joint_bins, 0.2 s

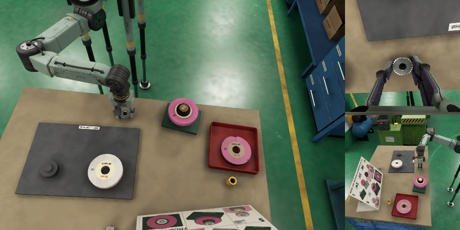R joints 16 101 -80 102 102 -97 -98, 623 291 23, 0 0 -100, 9 -100 0, 44. Torso joints 576. Camera 1104 543 951, -49 -5 -87, -22 97 7

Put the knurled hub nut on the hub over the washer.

127 130 132 125 131 124 124 74 128
